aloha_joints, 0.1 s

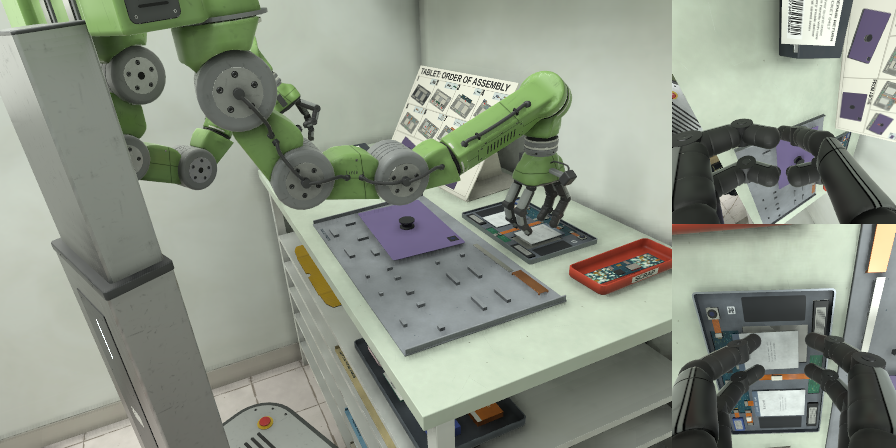R joints 27 26 39 46 122 146 -60, 560 -441 48, -1 1 -100, -91 42 1, 44, tips 19 -30 147, 18 30 147, -18 30 147, -18 -30 147. L joints 4 -26 78 89 132 163 -94, 470 131 179, 35 -34 -87, 75 -45 48, 0, tips 0 0 147, 18 -11 108, -18 -11 108, -18 11 109. Torso joints 668. Base. Camera -306 -848 540, 58 68 -45, 72 -68 -12
[0.068, -0.460, 1.357, 1.553, 2.295, 2.837, -1.638, 0.00, 0.000, 0.000, 0.147, 0.018, -0.011, 0.108, -0.018, -0.011, 0.108, -0.018, 0.011, 0.109, 0.470, 0.458, 0.678, 0.801, 2.126, 2.541, -1.054, 0.35, 0.019, -0.030, 0.147, 0.018, 0.030, 0.147, -0.018, 0.030, 0.147, -0.018, -0.030, 0.147, 0.668, 0.000, 0.000, 0.000]

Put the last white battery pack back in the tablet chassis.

[0.068, -0.462, 1.358, 1.554, 2.295, 2.838, -1.638, 0.00, 0.000, 0.000, 0.147, 0.018, -0.012, 0.108, -0.018, -0.011, 0.108, -0.018, 0.011, 0.109, 0.471, 0.462, 0.675, 0.799, 2.128, 2.539, -1.053, 0.42, 0.019, -0.036, 0.147, 0.018, 0.037, 0.147, -0.018, 0.036, 0.147, -0.018, -0.037, 0.147, 0.668, 0.000, 0.000, 0.000]
